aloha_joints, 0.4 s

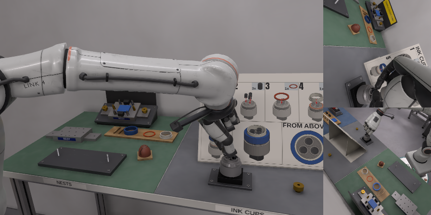R joints 37 8 92 22 72 -131, 611 -258 979, 32 -27 -91, 64 77 0, 0, tips 25 51 155, 26 77 157, 9 64 88, -14 62 79, -31 60 72. Torso joints 326. Camera -6 -560 1350, 72 62 -33, 64 -77 -6
[0.653, 0.143, 1.607, 0.387, 1.255, -2.289, 0.00, 0.025, 0.051, 0.155, 0.026, 0.077, 0.157, 0.009, 0.064, 0.088, -0.014, 0.062, 0.079, -0.031, 0.060, 0.072, 0.326]

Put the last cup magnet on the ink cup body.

[0.648, 0.155, 1.606, 0.389, 1.237, -2.289, 0.00, 0.026, 0.058, 0.152, 0.028, 0.070, 0.153, 0.009, 0.064, 0.088, -0.015, 0.062, 0.078, -0.031, 0.060, 0.071, 0.326]
